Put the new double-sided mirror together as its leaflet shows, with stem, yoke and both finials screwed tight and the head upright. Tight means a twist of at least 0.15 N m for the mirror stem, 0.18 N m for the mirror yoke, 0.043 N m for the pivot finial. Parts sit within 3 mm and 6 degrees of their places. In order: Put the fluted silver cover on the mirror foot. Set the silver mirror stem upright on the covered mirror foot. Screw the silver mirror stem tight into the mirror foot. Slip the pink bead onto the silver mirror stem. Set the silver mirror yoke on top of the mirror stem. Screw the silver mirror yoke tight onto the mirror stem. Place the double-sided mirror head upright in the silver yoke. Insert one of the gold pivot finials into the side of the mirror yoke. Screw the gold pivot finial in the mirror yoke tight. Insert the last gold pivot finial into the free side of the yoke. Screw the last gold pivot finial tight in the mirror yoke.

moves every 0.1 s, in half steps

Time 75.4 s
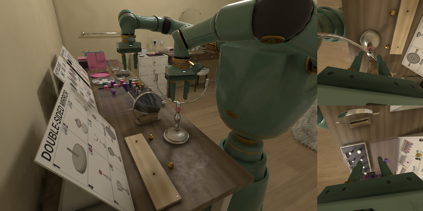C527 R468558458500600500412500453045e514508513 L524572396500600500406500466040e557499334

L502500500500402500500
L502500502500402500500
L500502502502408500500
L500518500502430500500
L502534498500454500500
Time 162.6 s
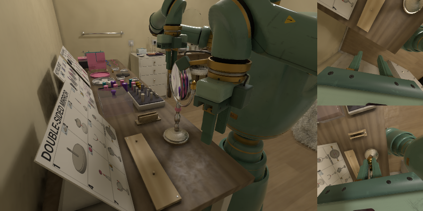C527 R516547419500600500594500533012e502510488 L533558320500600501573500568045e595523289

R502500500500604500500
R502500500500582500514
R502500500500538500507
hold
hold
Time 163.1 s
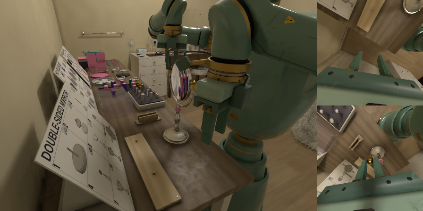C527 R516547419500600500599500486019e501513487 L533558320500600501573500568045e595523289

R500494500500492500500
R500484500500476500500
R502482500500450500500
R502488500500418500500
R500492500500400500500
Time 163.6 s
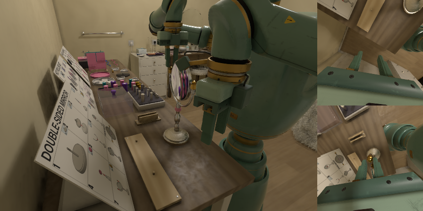C527 R516544418500600500594500534019e502509487 L533558320500600501573500568045e595523289

R500496500500396500500
R502498502500394500500
R502498502500394500500
R500498500500392500500
R500498500500394500500
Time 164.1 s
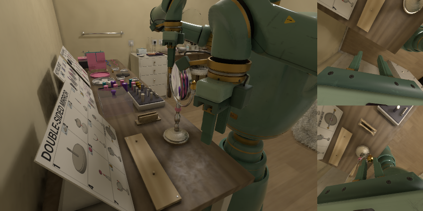C527 R516544418500600500531500595019e503504488 L533558320500600501573500568045e595523289

R500498500500392500500
R502500500500394500500
R502500500500394500500
R500498500498394500500
R500498502498394500500
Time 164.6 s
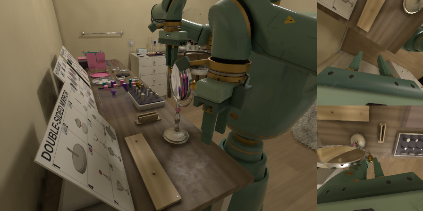C527 R516544418500600500428500570019e504500489 L533558320500600501573500568045e595523289

R502500502500392500500
R502504500500408500500
R500512500500438500500
R500516502500466500500
R500512502500486500500
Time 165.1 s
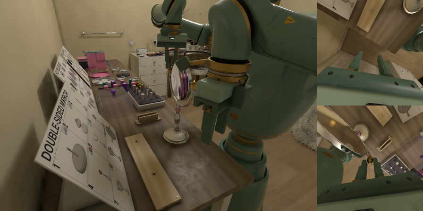C527 R516546419500600500401500515019e505499490 L533558320500600501573500568045e595523289

R500506500
R502502500
hold
hold
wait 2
R502500500500500500481
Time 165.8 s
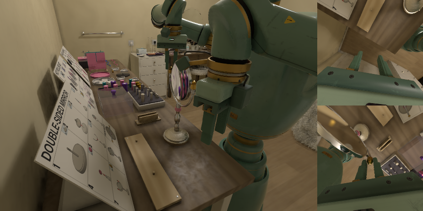C527 R516547419500600500401500514019e505500490 L533558320500600501573500568045e595523289

hold
hold
hold
R500500502500524500500
R500500502500564500500
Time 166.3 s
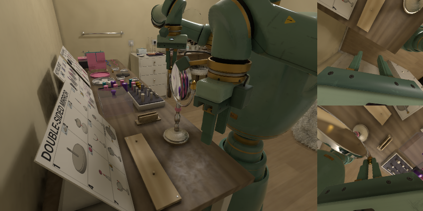C527 R516547419500600500404500528012e505500490 L533558320500600501573500568045e595523289

R500500500500592500500
R500500500500602500500
R500500500500602500500
R502500500500602500500
R502500502500602500500
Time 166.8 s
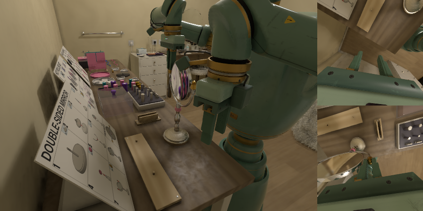C527 R516547419500600500468500595012e503503489 L533558320500600501573500568045e595523289

R502500502500602500500
R502500500500602500500
R502500500500602500500
R502500500500600500500
R502500500500602500500
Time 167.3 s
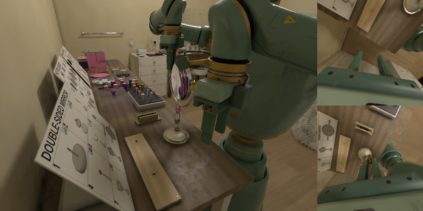C527 R516547419500600500561500579012e502507488 L533558320500600501573500568045e595523289

R502500500500602500500
R502500500500602500500
R500500500500592500500
R500500500500570500500
R502500500500556500500
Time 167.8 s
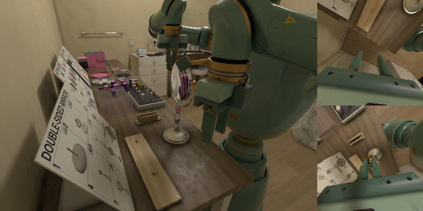C527 R516547419500600501600500510012e501512487 L533558320500600501573500568045e595523289

R502500502500552500500
R500500502500540500500
R500500500500518500500
hold
hold
hold
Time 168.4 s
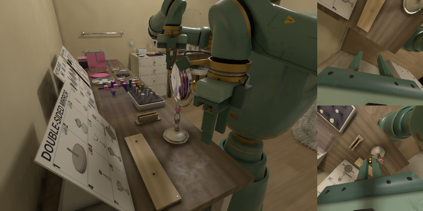C527 R516547419500600501599500486012e501513486 L533558320500600501573500568045e595523289

R502500502500500500514
R502500502500500500507
hold
R500498500
R500488500
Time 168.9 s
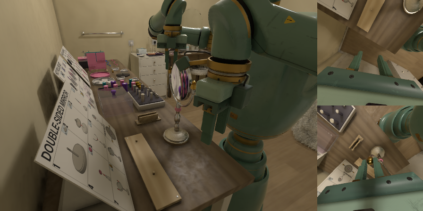C527 R516547419500600501599500486019e501513486 L533558320500600501573500568045e595523289

R502468500
R502450500500500500504
R500442502
R498434506500500500515
R498420510
